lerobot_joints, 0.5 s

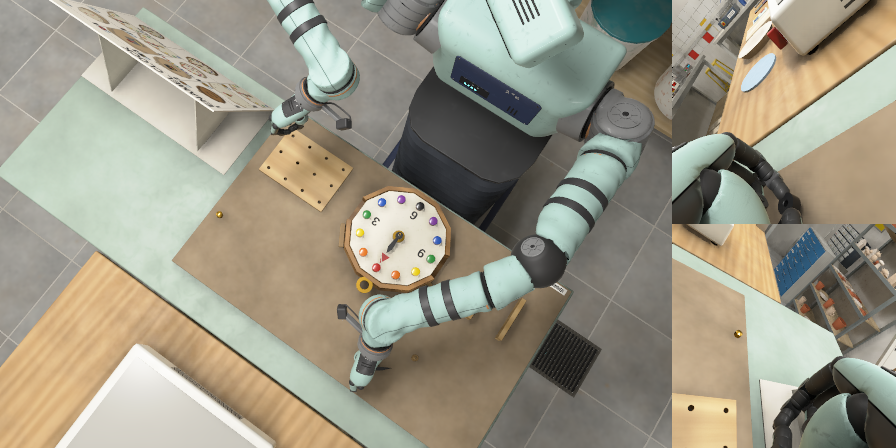R joints 128 95 -108 144 -142 108 -101, 403 -299 143, 0 0 -100, 76 -65 0, 0, tips 12 34 90, 16 41 91, 5 38 53. L joints 107 26 -109 53 -119 65 -116, 710 89 16, 0 0 -100, -94 -34 0, 4, tips 14 -26 90, 15 -49 91, 6 -37 55. Torso joints 194. Base. Camera 753 43 1289, -21 -13 -97, -57 82 1
{"right_j1.pos": 127.9, "right_j2.pos": 94.7, "right_j3.pos": -107.7, "right_j4.pos": 144.0, "right_j5.pos": -142.4, "right_j6.pos": 108.2, "right_j7.pos": -100.9, "right_grip.pos": 0, "right_thumb_x.pos": 12.2, "right_thumb_y.pos": 34.1, "right_thumb_z.pos": 89.7, "right_index_x.pos": 16.3, "right_index_y.pos": 41.3, "right_index_z.pos": 90.9, "right_middle_x.pos": 5.1, "right_middle_y.pos": 37.5, "right_middle_z.pos": 52.8, "left_j1.pos": 106.7, "left_j2.pos": 26.0, "left_j3.pos": -109.3, "left_j4.pos": 53.2, "left_j5.pos": -118.7, "left_j6.pos": 64.7, "left_j7.pos": -116.4, "left_grip.pos": 5, "left_thumb_x.pos": 14.4, "left_thumb_y.pos": -26.4, "left_thumb_z.pos": 89.9, "left_index_x.pos": 15.3, "left_index_y.pos": -48.6, "left_index_z.pos": 91.4, "left_middle_x.pos": 5.5, "left_middle_y.pos": -36.6, "left_middle_z.pos": 54.9, "t1.pos": 194.2, "forward.pos": 0.0, "left.pos": 0.0, "turn_left.pos": 0.0}

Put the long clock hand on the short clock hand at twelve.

{"right_j1.pos": 127.9, "right_j2.pos": 94.7, "right_j3.pos": -107.7, "right_j4.pos": 144.0, "right_j5.pos": -142.4, "right_j6.pos": 108.1, "right_j7.pos": -100.9, "right_grip.pos": 0, "right_thumb_x.pos": 15.5, "right_thumb_y.pos": 39.0, "right_thumb_z.pos": 87.1, "right_index_x.pos": 17.8, "right_index_y.pos": 36.4, "right_index_z.pos": 88.0, "right_middle_x.pos": 5.1, "right_middle_y.pos": 37.6, "right_middle_z.pos": 52.7, "left_j1.pos": 111.6, "left_j2.pos": 26.7, "left_j3.pos": -114.6, "left_j4.pos": 57.5, "left_j5.pos": -119.0, "left_j6.pos": 82.7, "left_j7.pos": -99.8, "left_grip.pos": 0, "left_thumb_x.pos": 14.8, "left_thumb_y.pos": -32.3, "left_thumb_z.pos": 87.7, "left_index_x.pos": 16.3, "left_index_y.pos": -43.1, "left_index_z.pos": 88.7, "left_middle_x.pos": 5.5, "left_middle_y.pos": -37.6, "left_middle_z.pos": 52.9, "t1.pos": 194.2, "forward.pos": 0.0, "left.pos": -0.1, "turn_left.pos": 0.0}
